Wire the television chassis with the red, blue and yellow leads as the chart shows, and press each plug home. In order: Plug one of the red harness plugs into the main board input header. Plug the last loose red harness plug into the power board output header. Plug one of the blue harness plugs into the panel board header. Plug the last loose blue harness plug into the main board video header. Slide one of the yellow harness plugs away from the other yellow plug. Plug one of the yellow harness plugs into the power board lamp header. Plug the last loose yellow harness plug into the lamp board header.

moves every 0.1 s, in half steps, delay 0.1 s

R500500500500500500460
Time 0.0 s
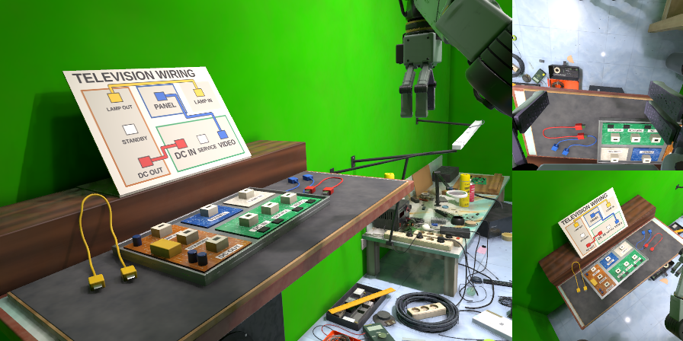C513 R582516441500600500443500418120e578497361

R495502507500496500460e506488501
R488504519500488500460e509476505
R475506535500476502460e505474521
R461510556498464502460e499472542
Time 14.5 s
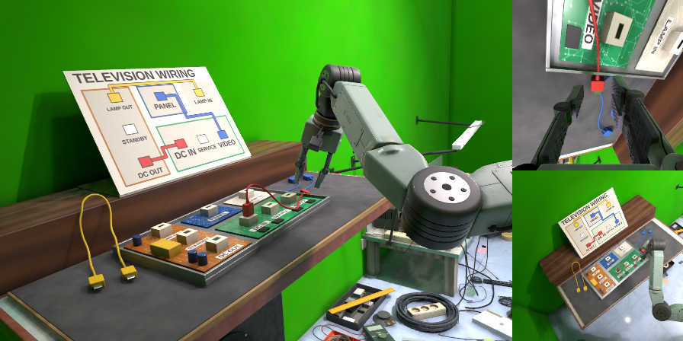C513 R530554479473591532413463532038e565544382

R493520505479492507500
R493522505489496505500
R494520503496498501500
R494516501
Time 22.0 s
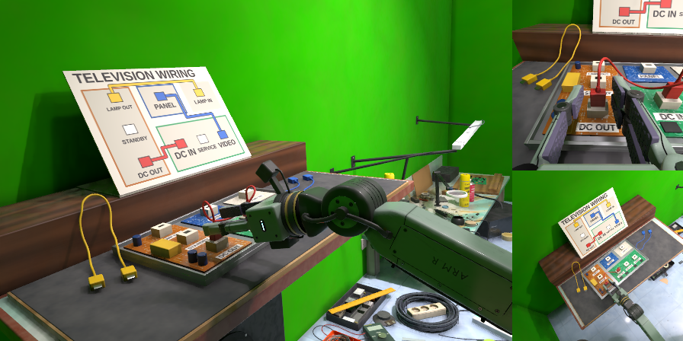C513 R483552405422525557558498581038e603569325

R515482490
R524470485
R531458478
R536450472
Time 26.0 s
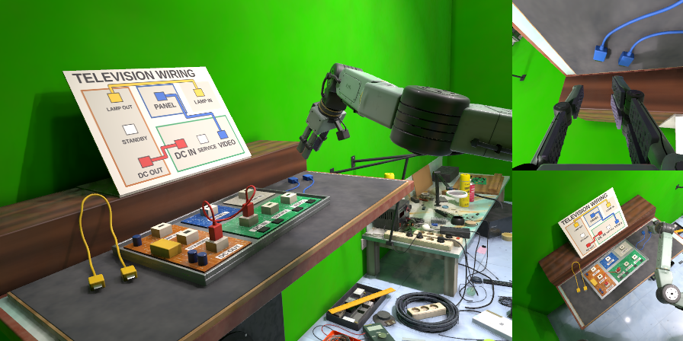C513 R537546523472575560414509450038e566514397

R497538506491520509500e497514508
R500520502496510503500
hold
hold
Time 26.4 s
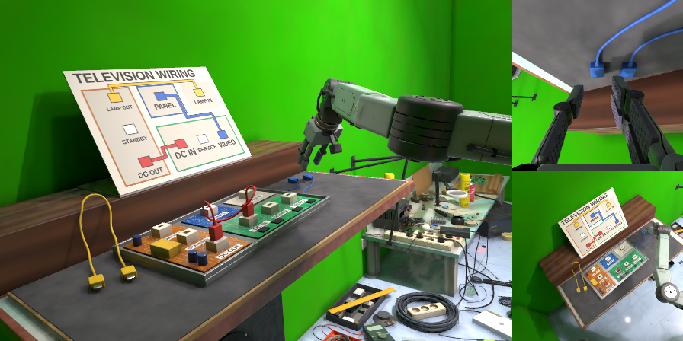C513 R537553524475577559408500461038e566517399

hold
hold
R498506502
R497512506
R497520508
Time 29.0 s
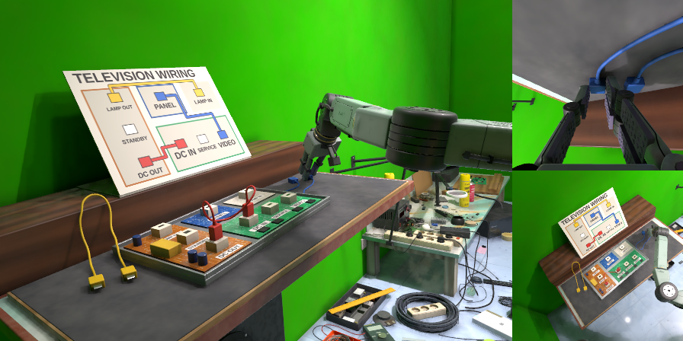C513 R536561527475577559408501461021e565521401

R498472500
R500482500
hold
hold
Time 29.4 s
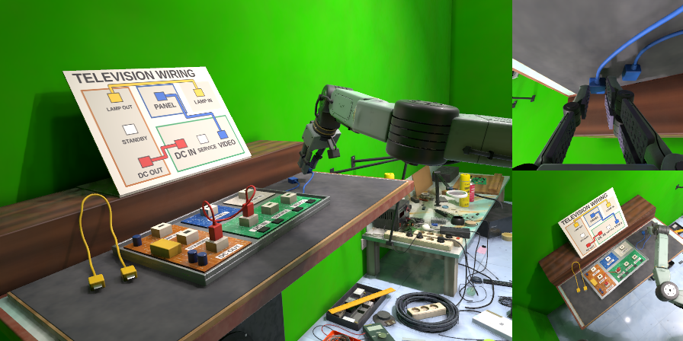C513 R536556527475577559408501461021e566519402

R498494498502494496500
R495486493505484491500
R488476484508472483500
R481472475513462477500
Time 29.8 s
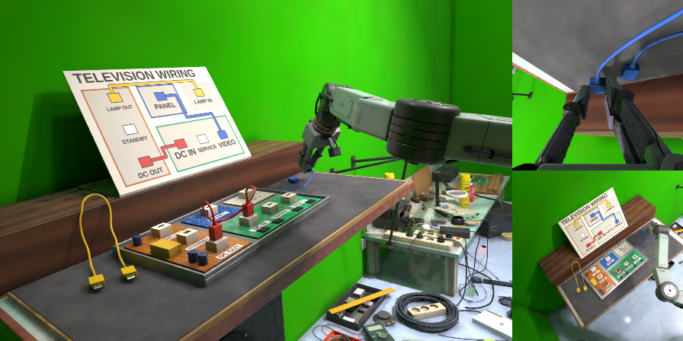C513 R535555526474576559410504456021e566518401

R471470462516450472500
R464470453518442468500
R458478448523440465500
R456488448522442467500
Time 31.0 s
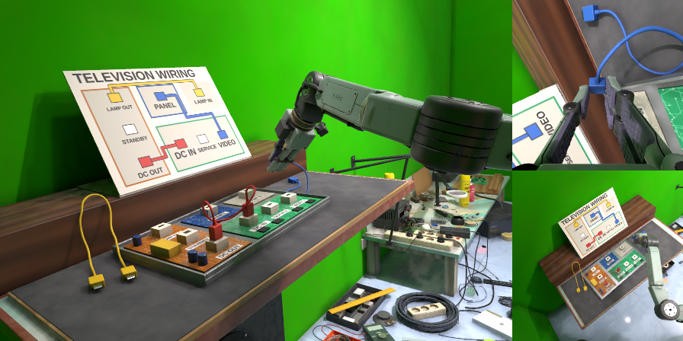C513 R510546494457572554528568432021e567517377

R452502446532444470500
R453502444534444470500
R457500444536444470500
R457502444536444470500
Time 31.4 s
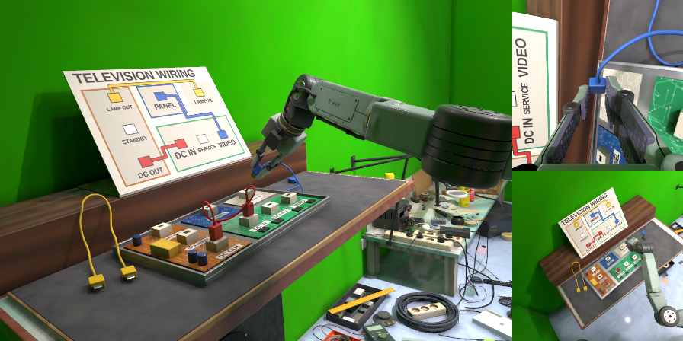C513 R500546483451570552566569469021e568520370

R457504444538446471500
R455502444538446473500
R455500444538448473500
R455500444540448473500
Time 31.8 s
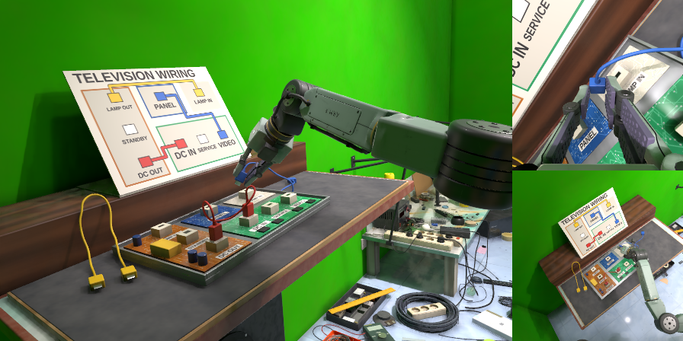C513 R490546470445567550583553519021e569525364

R455506444542446473500
R456508446542450473500
R460508451539454477500
R467510460533460482500
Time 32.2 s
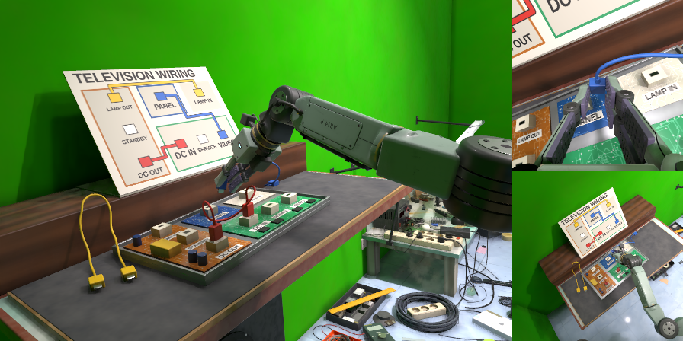C513 R480547458440564548575524562021e570530359

R477508471522472487500
R484504480515482492500
R493502491507492495500
R498502498502498498500
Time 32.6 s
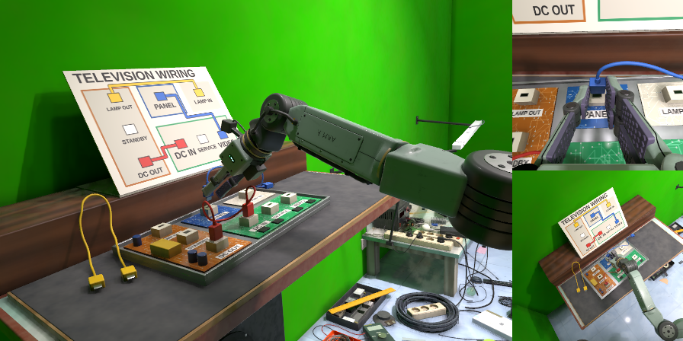C513 R475549452437562546560503580021e571534357

hold
hold
hold
R500504502500498498500
R500506502
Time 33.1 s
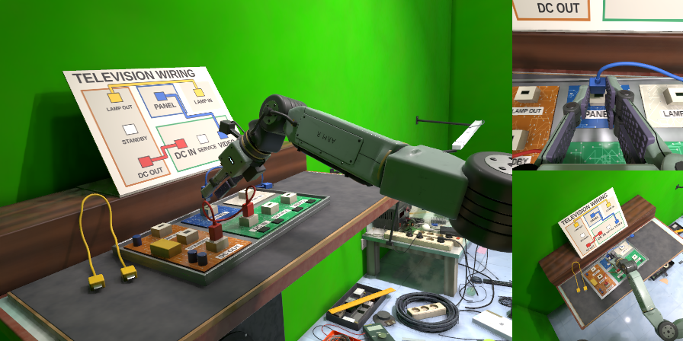C513 R475549451437563546560502580021e571534357

R500510502
R500516502502498498500
R500518502
R500516502
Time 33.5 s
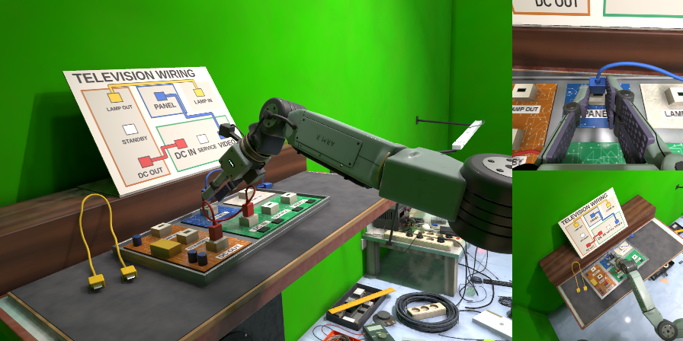C513 R475551452437563545558500581021e570535358

R500518500
R498522500
R498524500
R498526500
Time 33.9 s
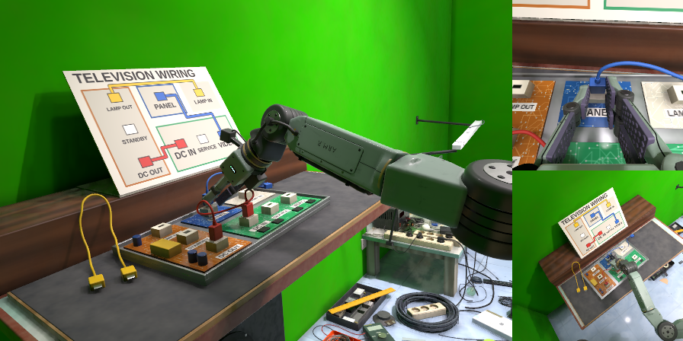C513 R475553452436562545558500581021e571537357

hold
hold
R498512502
R498508502
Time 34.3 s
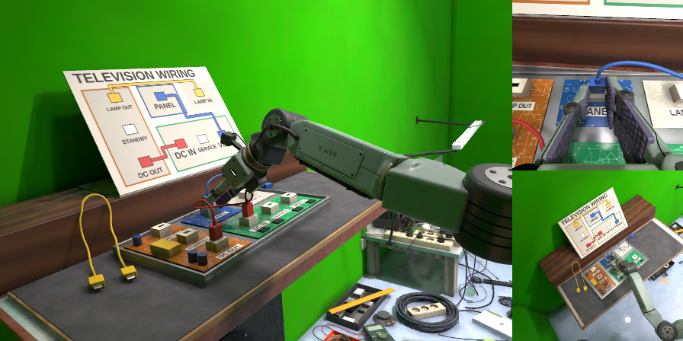C513 R475555452436562546558500581021e571538357

R498504500
R498500500
hold
hold
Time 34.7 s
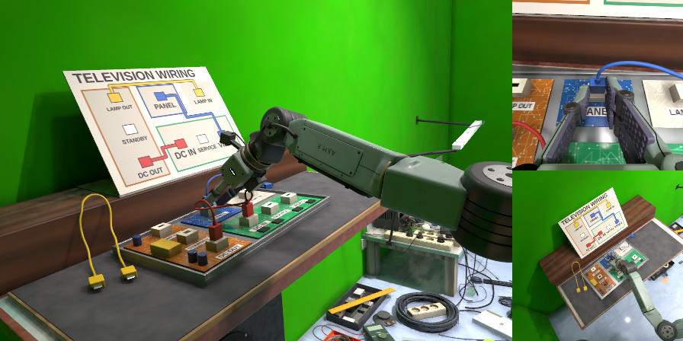C513 R475555452437563545558500581021e571537357

R498500500
R498500500500500500517
hold
hold
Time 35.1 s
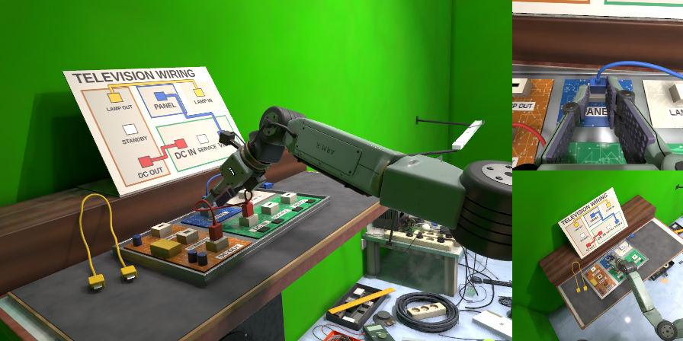C513 R474554452437563545558500581025e571537358

R500500500
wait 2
R500500500
R500494498
R502486496
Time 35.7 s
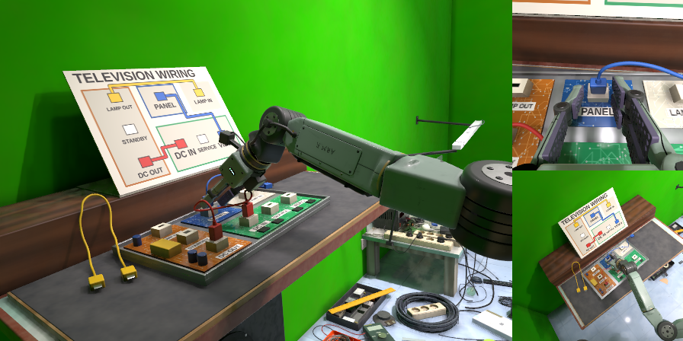C513 R475554452437563545558500581038e571537357

R506474497
R509466495
R513456492
R515454492
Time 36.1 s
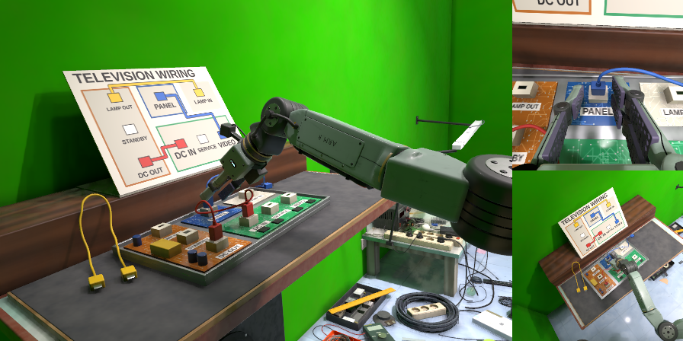C513 R476549451437563545558500581038e571534357

R513458492
R509470493
R502486496
R500496498
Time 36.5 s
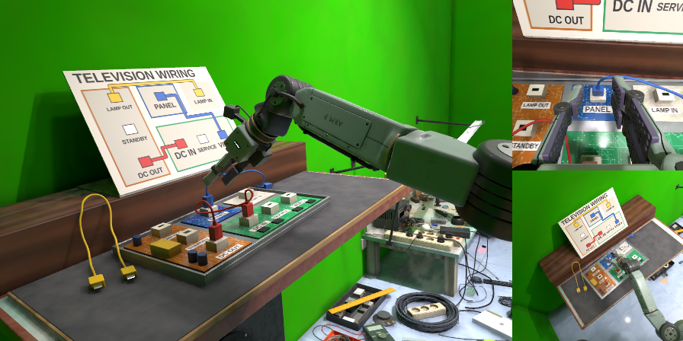C513 R478541449437563545558500581038e572530355

hold
R500500500
R500498500
R500482500
R500464500
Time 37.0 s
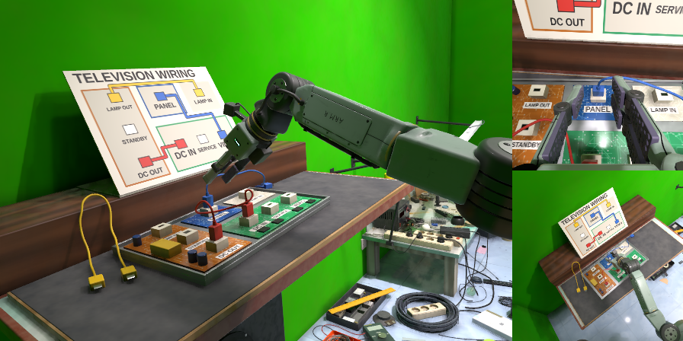C513 R478540449437563545558500581038e572530355

R500454502
R498456502
R498472500
hold
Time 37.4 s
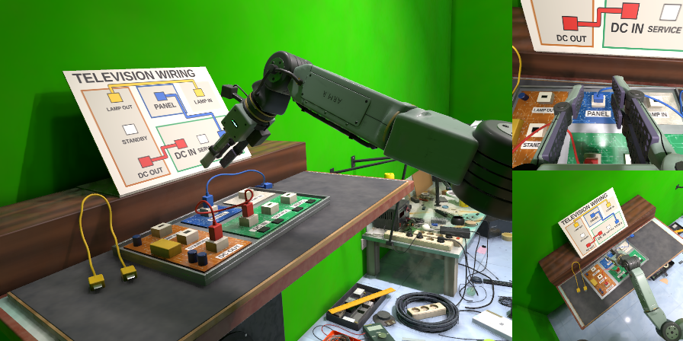C513 R478531449437563545558500581038e572525357

hold
hold
B501498500
B505492500
B511484500
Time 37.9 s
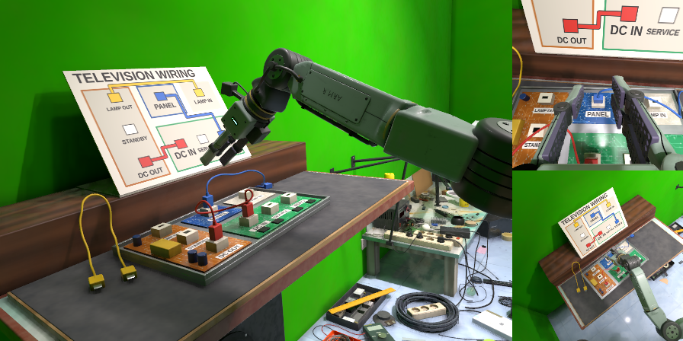C513 R478530449437563545558500581038e572524357

B517475500
B520469500
B523465500
B524463500
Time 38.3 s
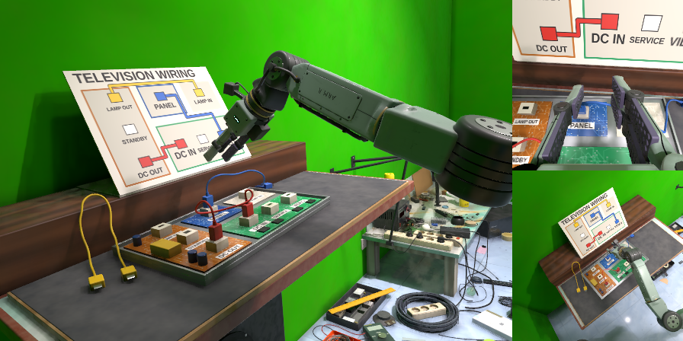C513 R479530463437563545558500581038e572524369

B524464500
B523465500
B520470500
B515476500
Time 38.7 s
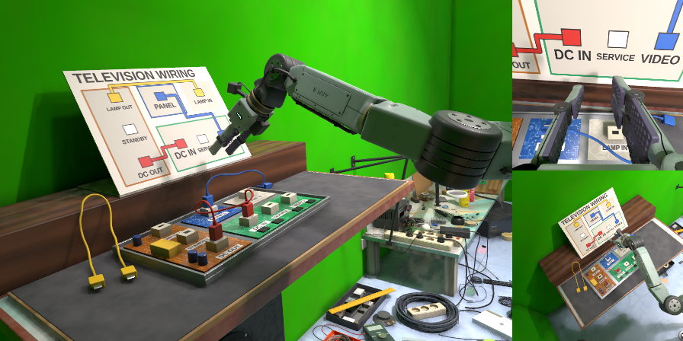C513 R479530482437563545558500581038e572524388

B510484500
B505493500
hold
hold
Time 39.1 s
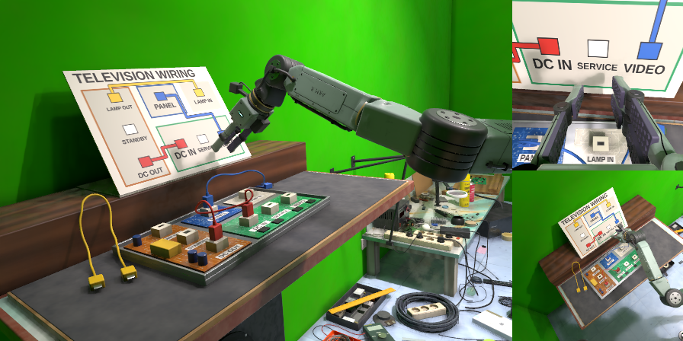C513 R479530489437563545558500581038e573524397

hold
hold
hold
hold
R507502505503496494503
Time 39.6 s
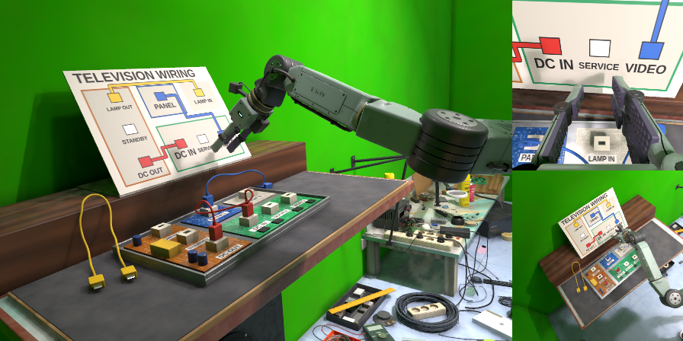C513 R479530488437563545558500581038e573524396

R515502512506490485500
R528502522511480473500
R537504529515472462495
R546504536516464452500
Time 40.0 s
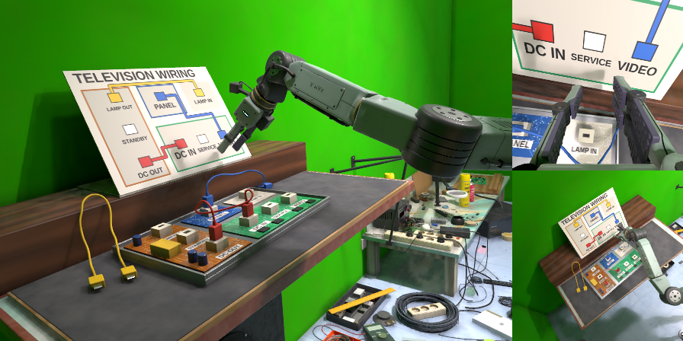C513 R484531492442569543548486587041e572523399

R553506541517458446500
R557510543515452443500
R553520541511450445500
R546532538509448447500
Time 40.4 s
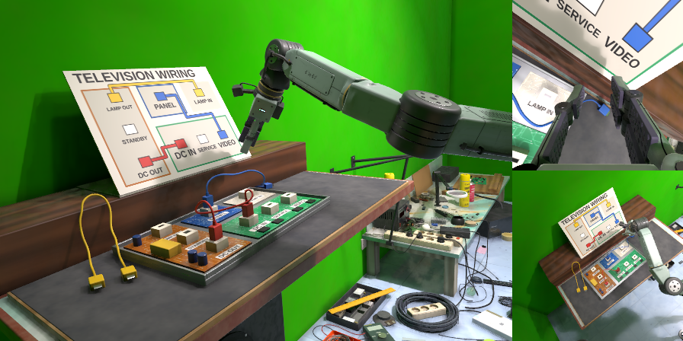C513 R495533500460584536508464593036e569517410

R536544535505446448500
R524554531500442450500
R513562526498442451500
R502562516497450459500
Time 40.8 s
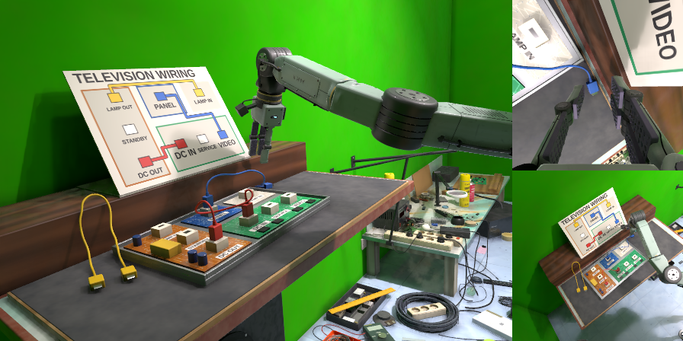C513 R502543507482595526457468584036e567516424

R498558512494456465500
R497540508495468475500
R498524504496480485500
R498512500497490494500
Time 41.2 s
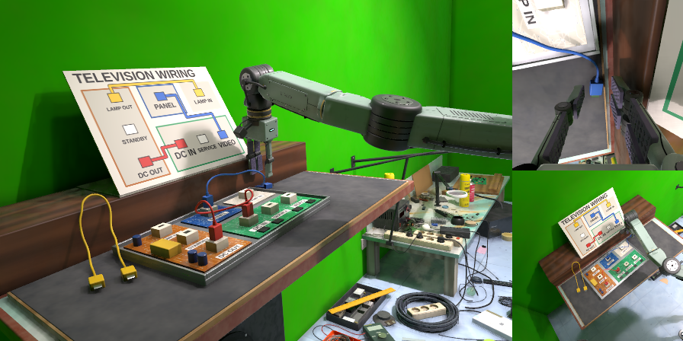C513 R501554510498598520428485568036e566519438

hold
hold
hold
R500504502
R502510502500500502500
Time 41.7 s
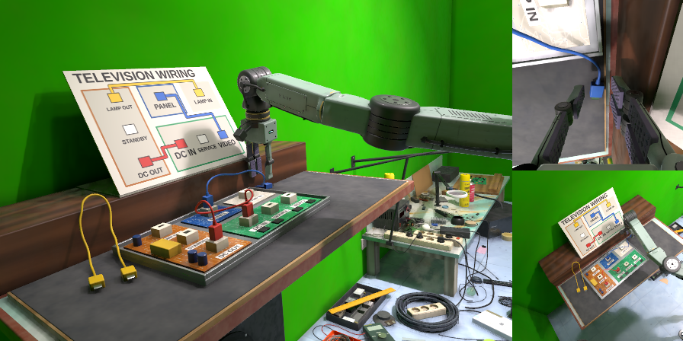C513 R501555510499598519426487566036e567519440

R504518502
R502522502500500502500
R502526502
R500524502
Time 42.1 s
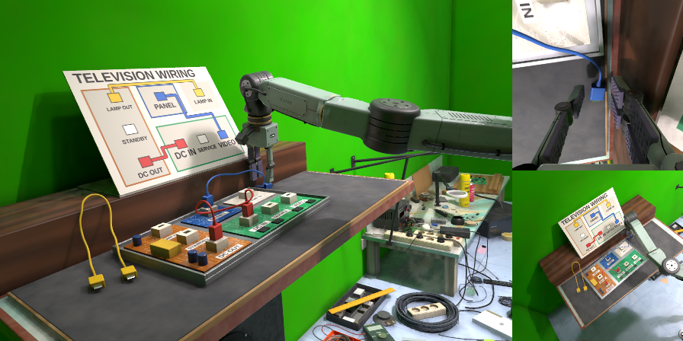C513 R502558510498598519427486566036e566521438

R498518502
R498514502
hold
R500504500
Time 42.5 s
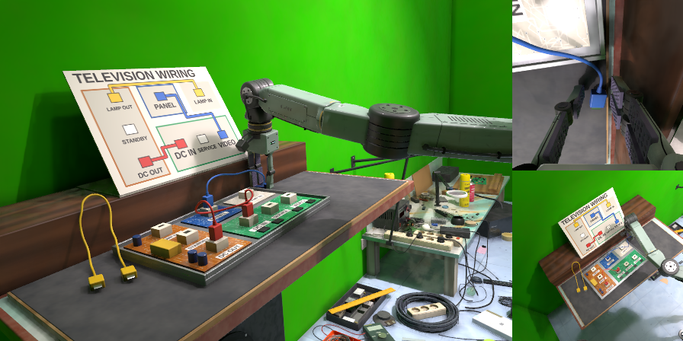C513 R502562511498598519427486566036e566523438

R500502500500500500464
hold
hold
hold
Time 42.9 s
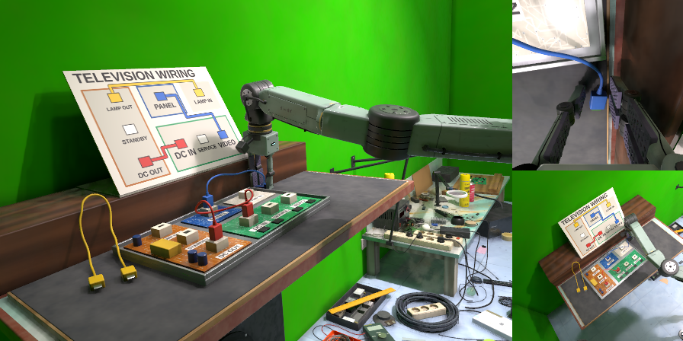C513 R502563511498598519427486566030e566524438

hold
hold
R500498500
R500488498
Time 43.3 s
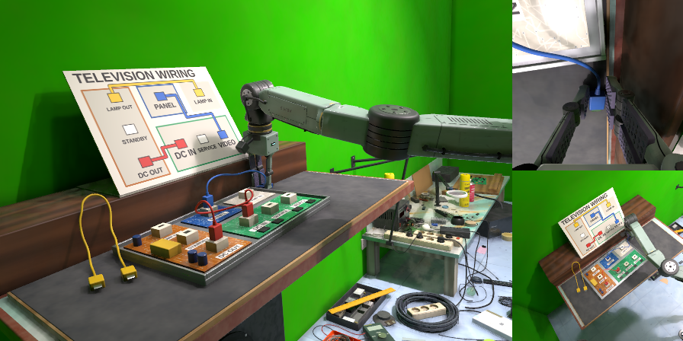C513 R502563511498598519427486566022e566524438

R502480498
R504476499
R504476499
R502484500
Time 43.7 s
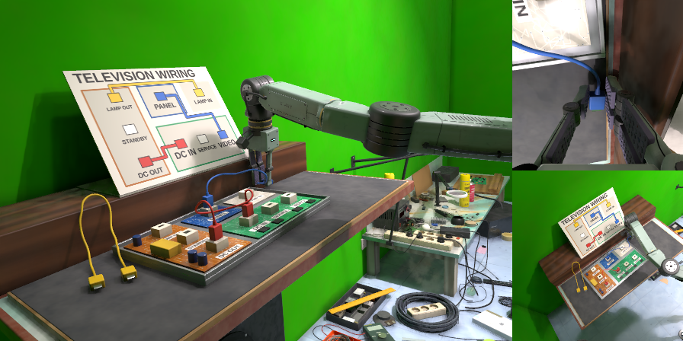C513 R502559510498598519427486566021e566522438

hold
hold
R500500500
hold
R500492498503504504500
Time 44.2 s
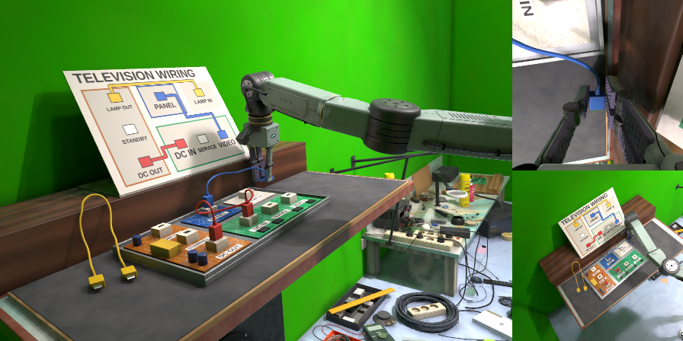C513 R502557510498598519427486566021e566521438

R501484496507512511500
R503472490509522521500
R508464485512530530500
R511458473516538536500
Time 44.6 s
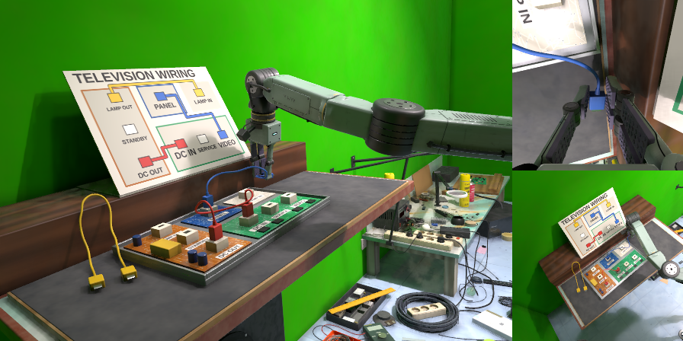C513 R503554509491597523434477572021e566521431

R515460464517542542500e512526387
R516468454514544546500e521534384
R517478446510542550500
R518486440508540551500
